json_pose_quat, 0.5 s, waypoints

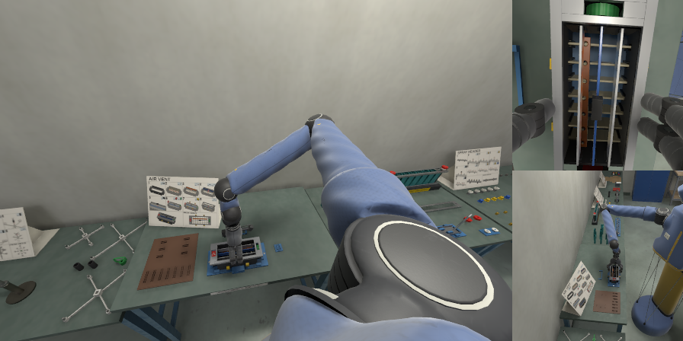R 512 -272 91, 0 0 -100, -86 52 0, 93, tips 0 -59 177, 15 57 178, -15 57 178. Base. Camera 123 -65 873, 61 -52 -60, -65 -76 0
{"arm": {"position": [0.512, -0.272, 0.091], "rotation": [0.000, -0.491, 0.871, 0.001], "gripper": 0.093, "thumb": [0.000, -0.059, 0.177], "index": [0.015, 0.057, 0.178], "middle": [-0.015, 0.057, 0.178]}, "base": [0.000, 0.000, 0.000]}

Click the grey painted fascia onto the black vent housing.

{"arm": {"position": [0.513, -0.272, 0.088], "rotation": [-0.005, -0.491, 0.871, 0.004], "gripper": 0.079, "thumb": [0.000, -0.027, 0.172], "index": [0.015, 0.029, 0.175], "middle": [-0.015, 0.028, 0.175]}}
